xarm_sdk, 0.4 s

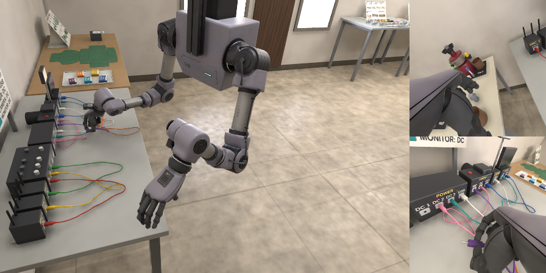R 401 -424 78, 31 18 -93, -3 -98 -20, 1, tips 15 34 108, 21 54 109, 5 45 62, -12 43 56, -28 40 51. L 522 322 263, 0 0 -100, -100 0 0, 96, tips 15 12 123, 26 -106 124, 5 -106 125, -16 -106 122, -40 -102 103. Base. Camera 837 777 897, -60 -56 -57, -72 69 6
right.set_servo_cartesian([401.2, -423.6, 77.6, -168.1, -17.5, -5.6])
right.set_gripper_position(6)
right.move_thumb(15.3, 34.0, 107.9)
right.move_index(21.5, 54.0, 109.4)
right.move_middle(5.0, 45.3, 62.4)
right.move_ring(-11.8, 43.3, 55.9)
right.move_little(-27.8, 40.4, 50.6)
left.set_servo_cartesian([522.0, 322.3, 263.5, -179.9, -0.2, -90.0])
left.set_gripper_position(850)
left.move_thumb(15.1, 12.0, 123.1)
left.move_index(25.9, -105.5, 124.4)
left.move_middle(5.0, -106.3, 125.3)
left.move_ring(-16.1, -106.3, 121.7)
left.move_little(-39.7, -102.1, 103.1)
base.move(0.0, 0.0, 0.0)

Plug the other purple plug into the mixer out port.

right.set_servo_cartesian([399.7, -424.7, 77.8, -168.0, -17.5, -5.6])
right.set_gripper_position(0)
right.move_thumb(18.0, 42.4, 103.8)
right.move_index(20.5, 45.8, 104.3)
right.move_middle(5.0, 45.3, 62.3)
right.move_ring(-11.8, 43.2, 56.0)
right.move_little(-27.6, 40.5, 50.5)
left.set_servo_cartesian([521.2, 321.7, 262.8, -180.0, 0.0, -90.0])
left.move_thumb(15.0, 12.0, 123.1)
left.move_index(25.9, -105.4, 124.4)
left.move_middle(5.0, -106.2, 125.3)
left.move_little(-39.7, -102.0, 103.2)
base.move(14.6, 12.8, 6.6)
